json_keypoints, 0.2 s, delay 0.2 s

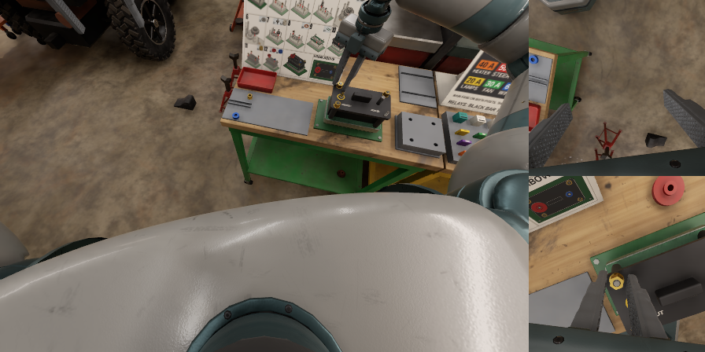R 565 -354 111, 0 0 -100, -81 -58 0, 27. L 657 267 294, 0 0 -100, 0 100 0, 128. Head -10 69. Camera 111 -10 554, 35 -6 -93, -17 -98 0
{"right": {"points": [565.2, -353.8, 231.1, 584.0, -340.2, 111.0, 545.6, -367.8, 111.2]}, "left": {"points": [657.4, 267.1, 414.3, 657.1, 341.2, 294.4, 657.2, 193.2, 294.2]}, "head": [-0.176, 1.201]}

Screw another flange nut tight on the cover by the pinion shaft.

{"right": {"points": [565.6, -353.9, 231.0, 582.2, -341.8, 110.9, 547.8, -366.3, 111.1]}, "left": {"points": [657.1, 267.2, 414.2, 656.9, 341.3, 294.3, 657.0, 193.3, 294.2]}}
